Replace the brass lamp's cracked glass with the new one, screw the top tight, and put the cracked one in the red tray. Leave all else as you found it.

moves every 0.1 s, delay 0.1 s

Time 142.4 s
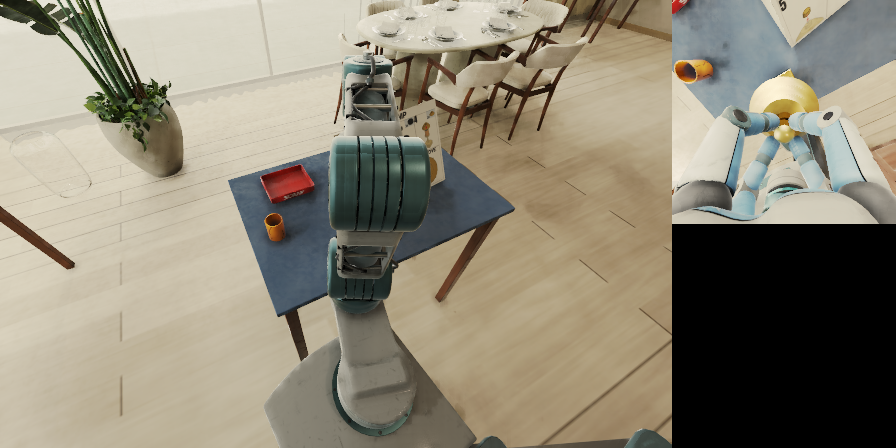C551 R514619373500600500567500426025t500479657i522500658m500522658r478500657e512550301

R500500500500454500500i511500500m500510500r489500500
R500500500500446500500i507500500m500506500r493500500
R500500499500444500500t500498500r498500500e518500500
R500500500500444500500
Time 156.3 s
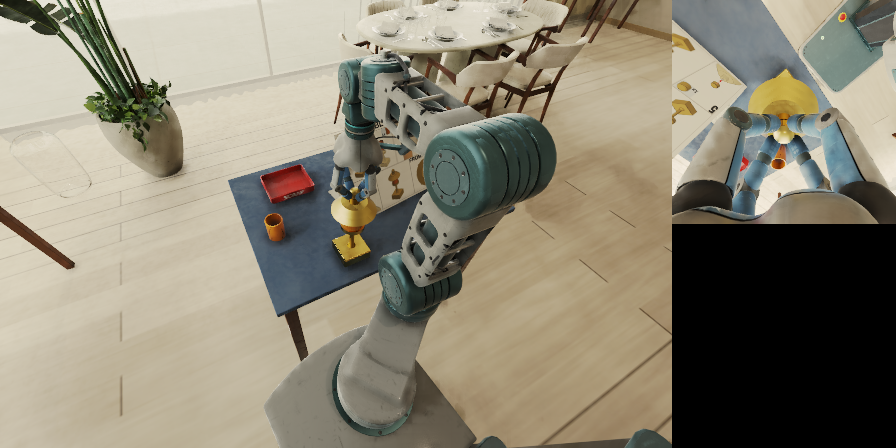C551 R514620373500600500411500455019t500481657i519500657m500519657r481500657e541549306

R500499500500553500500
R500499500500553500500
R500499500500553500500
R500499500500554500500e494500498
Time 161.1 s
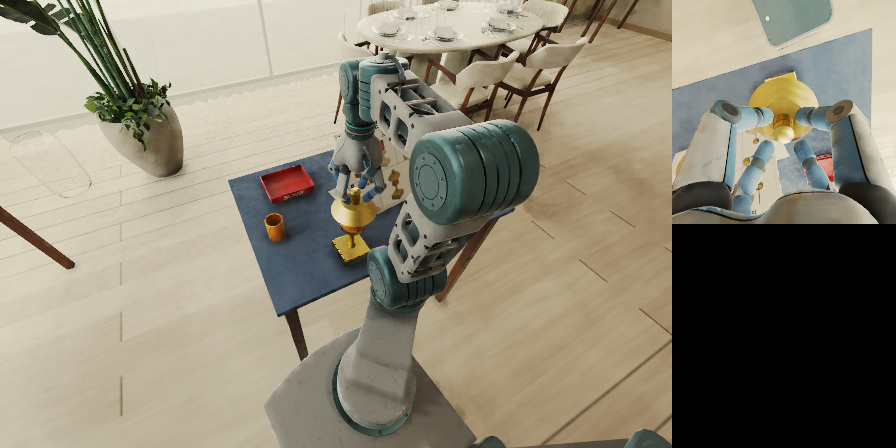C551 R514620373500600500413500549044t500469657i532500657m500532658r469500657e537549304

R500500500500444500500
R500500500500444500500
R500500500500444500500
R500500500501444500500
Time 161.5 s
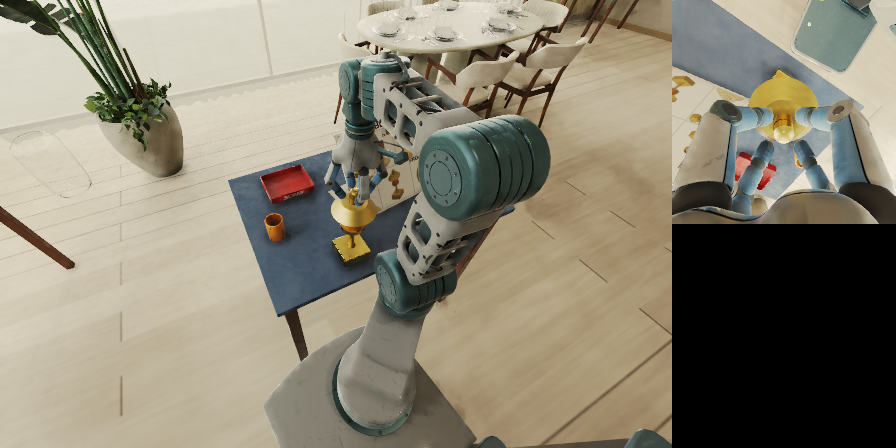C551 R514620373500600499405500468044t500469657i532500657m500532658r469500657e540549306

R500499500501444500500
R500500500500444500500
R500500500500444500500
R500500500500444500500
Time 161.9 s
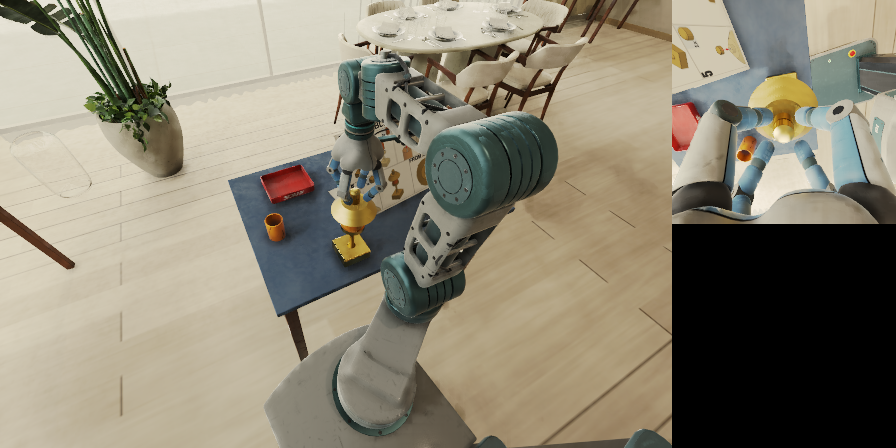C551 R514620373500600500459500409044t500469657i532500657m500532658r469500657e542549307

R500500500500444500500
R500500500500456500500
R500500500501478500500
hold
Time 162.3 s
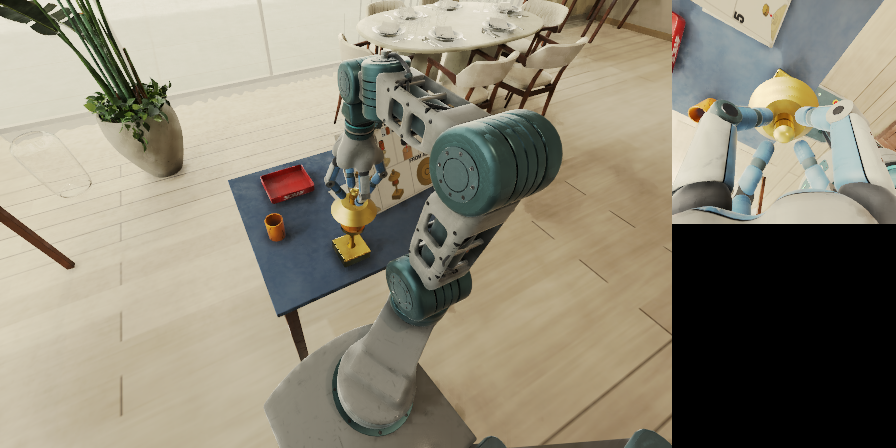C551 R514620373500600500527500404044t500469657i532500657m500532658r469500657e543549307

hold
hold
Rt500511500i488500500m500487499r511500500
hold
Rt500511500i488500500m500487499r511500500
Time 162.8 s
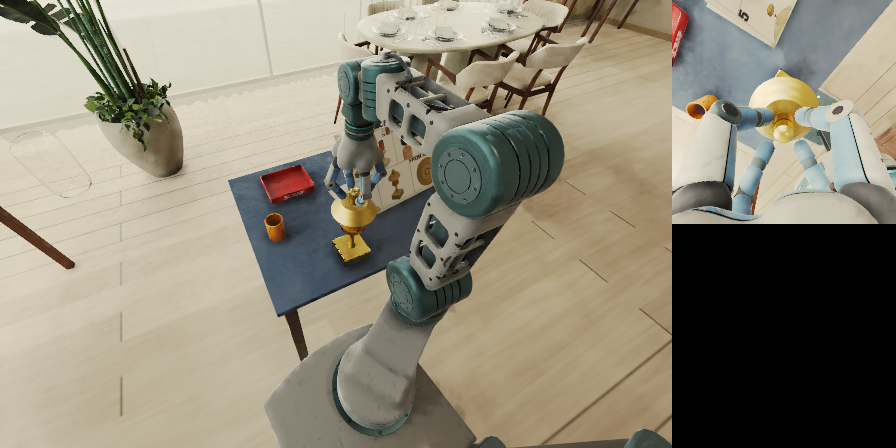C551 R514620373500600500529500404039t500471657i530500658m500529658r470500657e544549307

Ri494500500m500498500
Rt500504498i492500496m500492496r507500497
R500500500t500511493i482500489m500481489r517500490
Rt500512493i480500488m500479488r519500489
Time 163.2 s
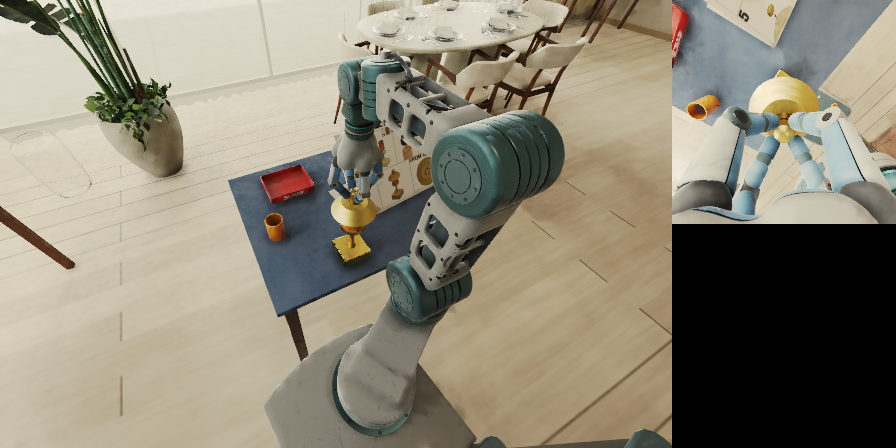C551 R514620373500600500529500404023t500479658i521500658m500521658r479500658e544549307

Rr517500490
R500499500500502500500i482500490m500481490
R500499500500505500500
R500499500500515500500
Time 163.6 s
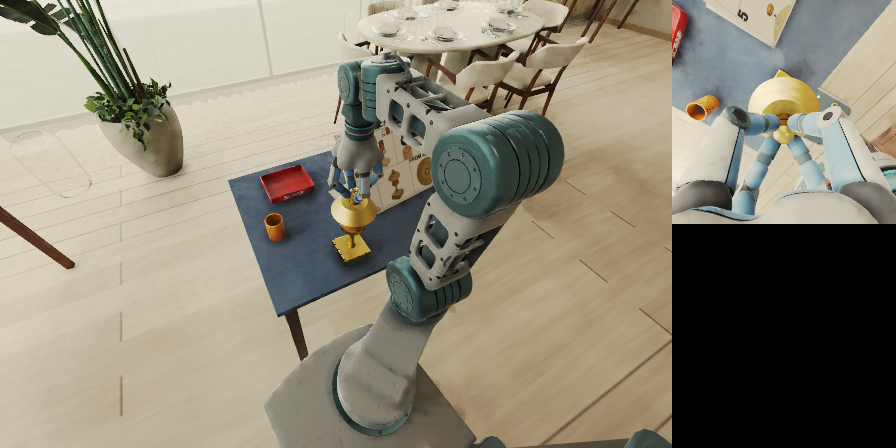C551 R514620373500600500528500404020t500480656i520500657m500519656r481500656e544549307

R500499500500530500500
R500499500500541500500i481500489m500480489r518500490e500500500
R500499500500547500500t500513493i478500487m500477487r521500488
R500499500500550500500t500515492i475500485m500474485r523500486
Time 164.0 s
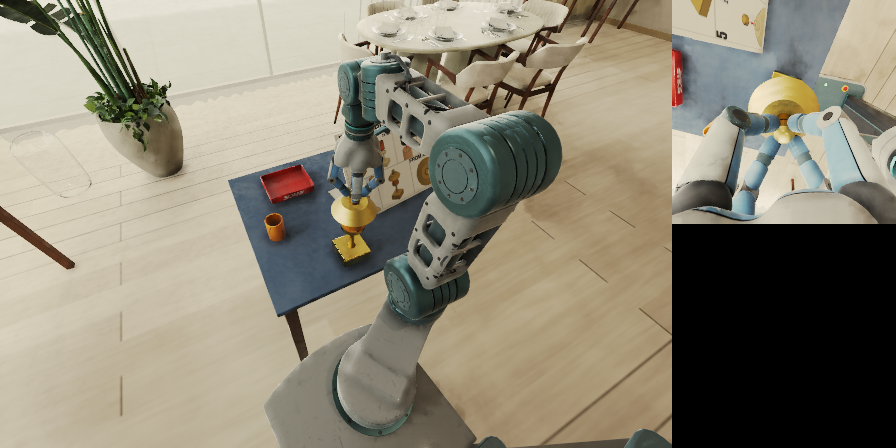C551 R514620373500600500489500401020t500480656i520500657m500519656r481500656e543549307

R500499500500552500500t500516491i474500484m500473484r525500485
R500498500500552500500
R500498500500551500500
R500498500500551500500
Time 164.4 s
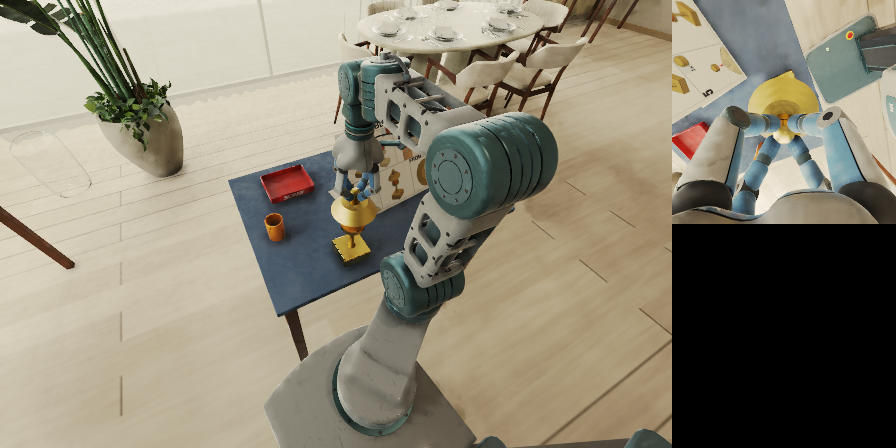C551 R514620373500600500424500435019t500481656i519500656m500519656r481500656e542549306

R500498500500551500500
R500499500500551500500
R500499500500551500500e496501498
R500498500500551500500
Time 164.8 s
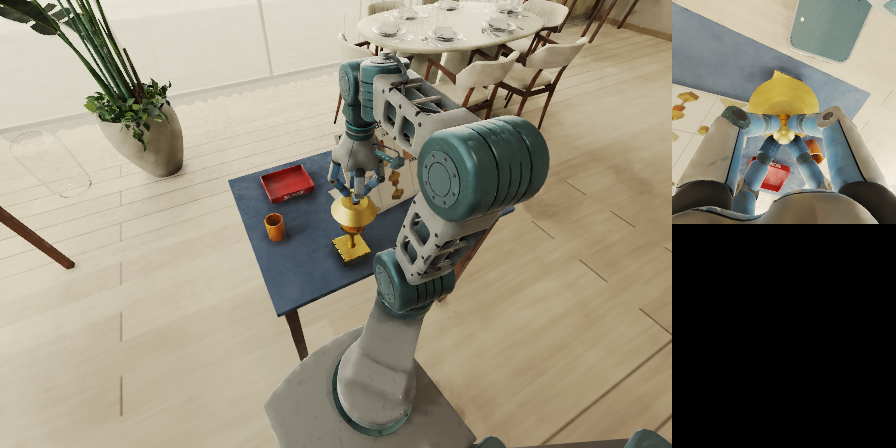C551 R514620373500600500400500504019t500481656i519500656m500519656r481500656e539549305

R500498500500551500500
R500498500500551500500
R500498500500551500500
R500498500500551500500
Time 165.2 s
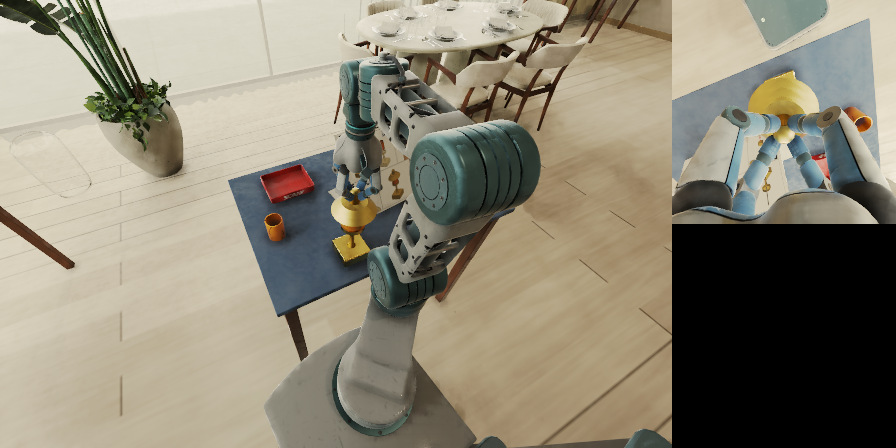C551 R514620373500600500430500571019t500481656i519500656m500519656r481500656e536549304

R500498500500551500500
R500498500499551500500
R500498500499552500500
R500498500500546500500e492500498
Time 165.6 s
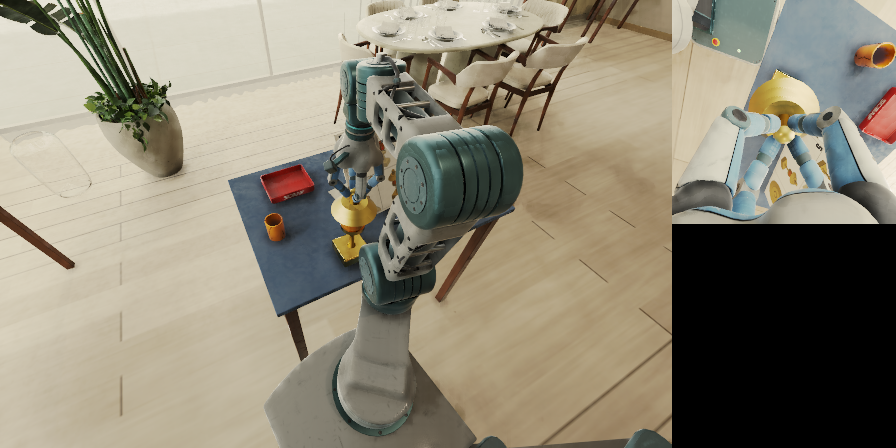C551 R514620373500600500498500600019t500481656i519500656m500519656r481500656e532550303

R500499500500536499500
R500499500500529500500
R499499500500526500500t500511495i482500490m500481489r517500491
R500499500500526500500t500512494i480500489m500479488r519500490
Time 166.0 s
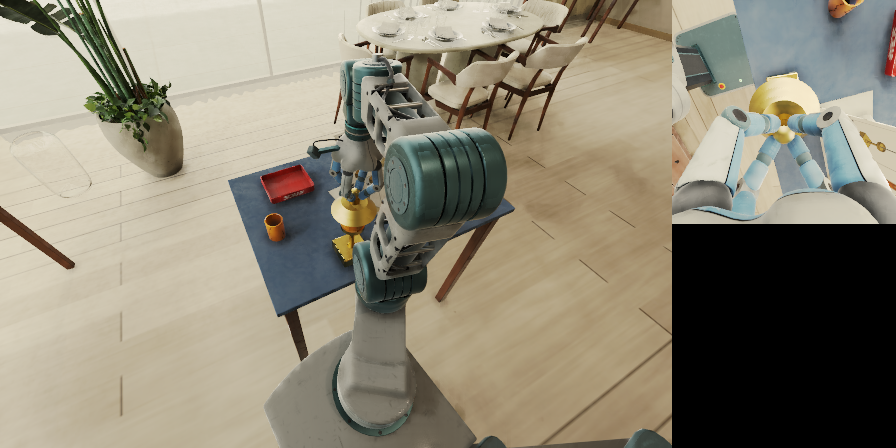C551 R514621373500600500552500585019t500481656i519500656m500519656r481500656e528550302

R500499500500526500500t500514493i477500487m500476486r522500488
R500499500500526500500t500516491i474500484m500473483r524500485
R500499500500526500500
R500499500500523500500
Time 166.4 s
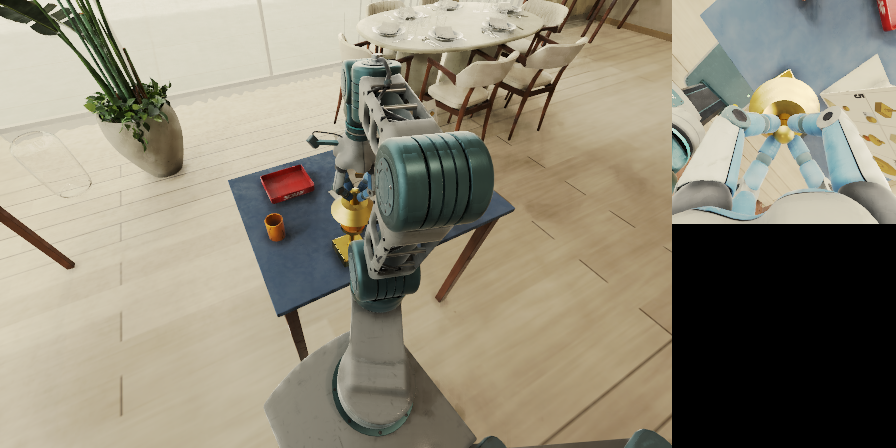C551 R514621373500600500580500560019t500481656i519500656m500519656r481500656e525550301

R499498500500516500500
R499498500500511500500
R500500500500499500500
hold
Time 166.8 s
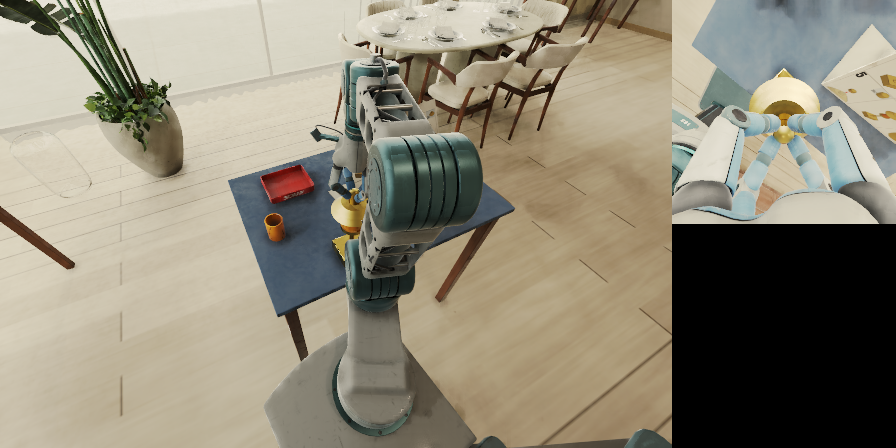C551 R514621373500600500592500539019t500481656i519500656m500519656r481500656e523550301

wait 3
R500499500t500513493i478500487m500477486r521500488
Rt500506497i490500495m500490495r509500495
R500498500t500499500i501500500m500501500r499500500
R500496500t500497500i503500500m500503500r497500500
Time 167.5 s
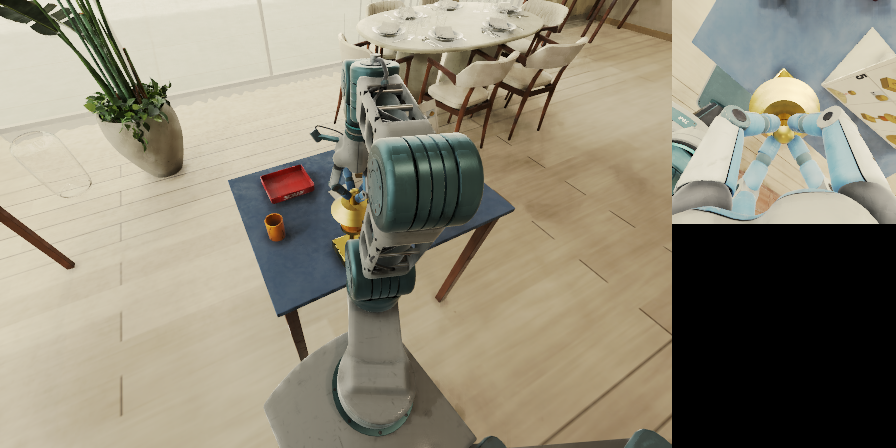C551 R514621373500600500590500543021t500480656i520500656m500520656r480500656e523550301

R500487500t500496500i504500500m500504500r496500500
R499478500t500485500i516500500m500516500r485500500
R497474501t500475501i526500500m500526500r474500501
R493474502i522500500m500523500
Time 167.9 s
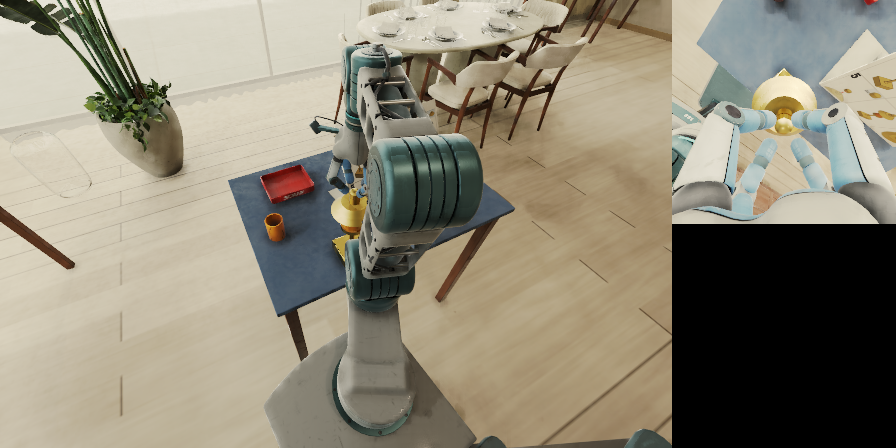C551 R514614373500600500591500542041t500469656i530500657m500530657r471500656e523550301

R483481505t500488501
R472490508i506500500m500506500
R462501511t500498500
R455509513t500499500
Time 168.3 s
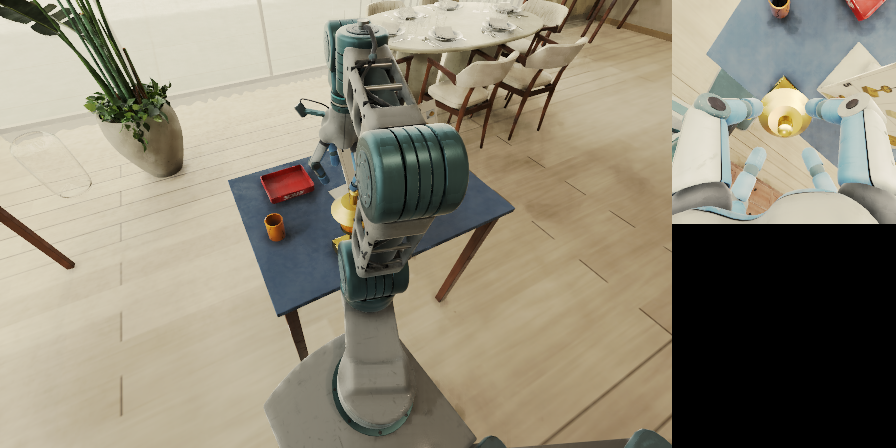C551 R505607375500600500591500542076t500452657i548500657m500548657r452500657e520550304

R452517514501500501500
R451521514502500501500
R452524513503500501500
R453527513503500501500
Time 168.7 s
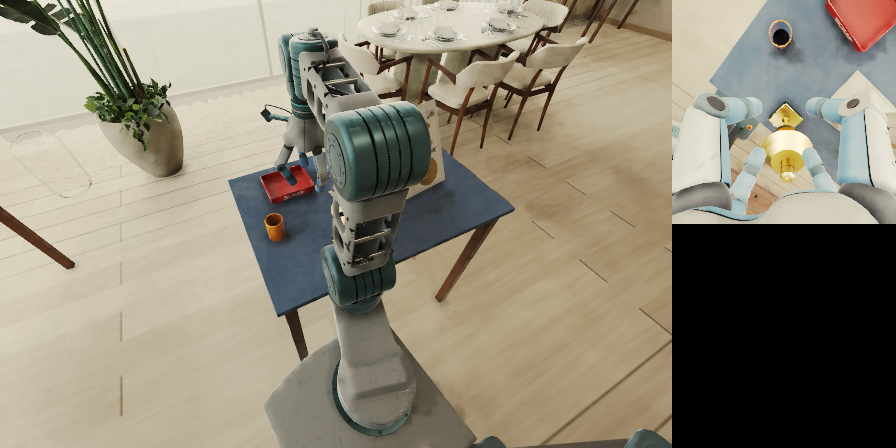C551 R485614381500600501591500542078t500452657i548500657m500548657r452500657e513549312

R456531513503500501500
R459534512503500501500
R463537510503500502500
R467540509503500502500
